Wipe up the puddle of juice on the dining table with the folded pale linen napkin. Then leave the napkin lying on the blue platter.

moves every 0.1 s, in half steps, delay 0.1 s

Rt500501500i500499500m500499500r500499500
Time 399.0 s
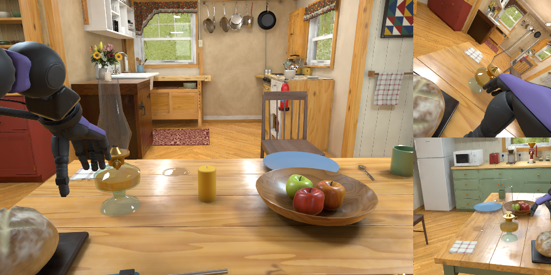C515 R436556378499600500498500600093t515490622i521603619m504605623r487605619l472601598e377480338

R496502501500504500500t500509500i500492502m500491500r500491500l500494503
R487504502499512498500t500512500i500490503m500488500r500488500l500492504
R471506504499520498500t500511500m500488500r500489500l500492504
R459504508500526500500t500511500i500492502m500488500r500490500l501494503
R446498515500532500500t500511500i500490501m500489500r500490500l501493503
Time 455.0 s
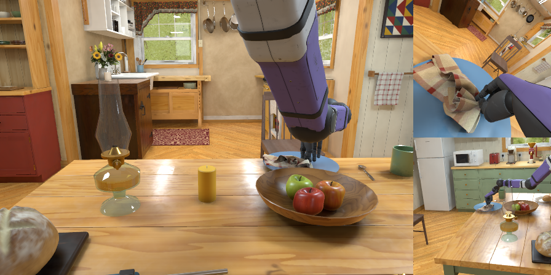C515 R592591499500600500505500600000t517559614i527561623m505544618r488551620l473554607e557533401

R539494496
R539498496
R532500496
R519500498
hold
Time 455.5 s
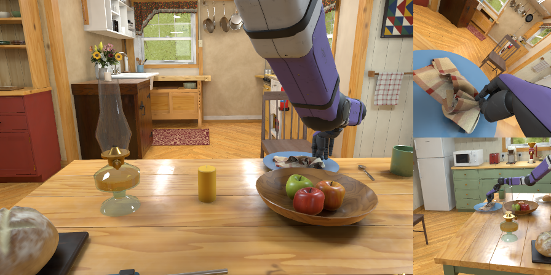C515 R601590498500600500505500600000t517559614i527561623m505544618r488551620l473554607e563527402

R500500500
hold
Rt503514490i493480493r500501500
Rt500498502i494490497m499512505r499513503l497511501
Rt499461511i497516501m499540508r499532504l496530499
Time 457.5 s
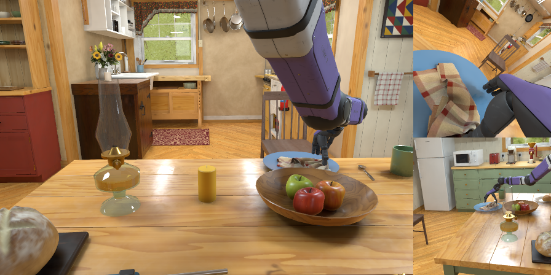C515 R601589498500600500505500600093t515490622i521604619m504605623r487605619l472602598e563527402

R500480500
R502466499
R502454499
R500440497
R500430493
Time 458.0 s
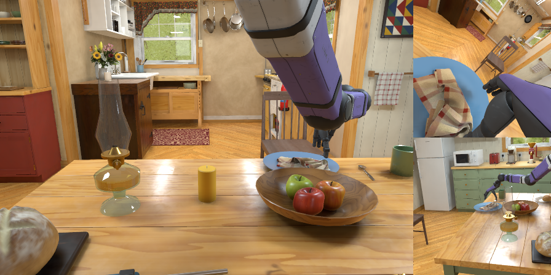C515 R601578498500600500505500600093t515490622i521604619m504605623r487605619l472602598e564527402

R500430487
R499436486
R499446488
R500458490
R500478493
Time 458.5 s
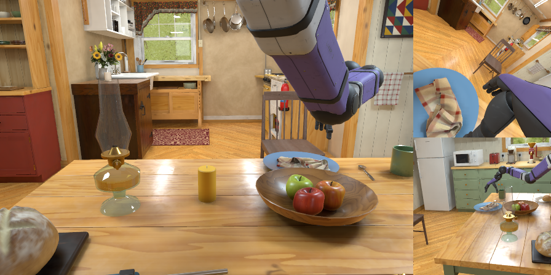C515 R601563495500600500505500600093t515490622i521604619m504605623r487605619l472602598e567524402

R500492497
hold
hold
hold
hold
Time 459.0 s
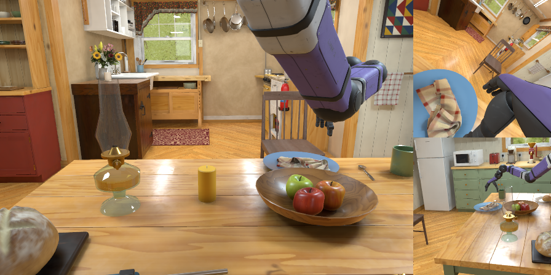C515 R601561495500600500505500600093t515490622i521604619m504605623r487605619l472602598e568523402

hold
hold
hold
hold
hold
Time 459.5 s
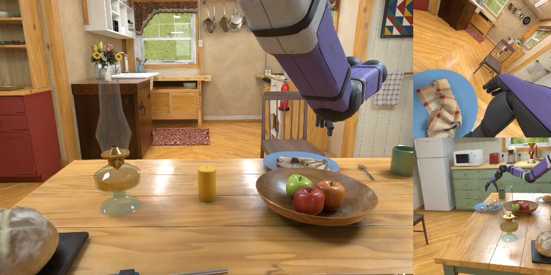C515 R601561495500600500505500600093t515490622i521604619m504605623r487605619l472602598e568523402

hold
hold
hold
hold
hold
